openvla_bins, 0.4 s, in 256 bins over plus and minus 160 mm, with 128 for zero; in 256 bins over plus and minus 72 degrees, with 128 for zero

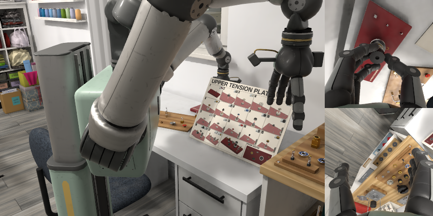R 289 3 674, 4 93 35, 11 -35 93, 126, tips 0 -75 145, 23 74 147, 0 74 147, -23 74 147. L 321 -36 1577, 4 94 35, -46 33 -83, 25, tips 0 18 144, 23 -9 144, 0 -24 148, -23 -2 141. Base. Camera 629, -4 -93 -35

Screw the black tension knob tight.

128 128 128 128 128 128 255 128 128 128 128 128 128 128 128 128 128 128 128 128 128 128 129 140 132 19 128 128 128 128 128 128 128 128 128 128 128 128 128 128 128
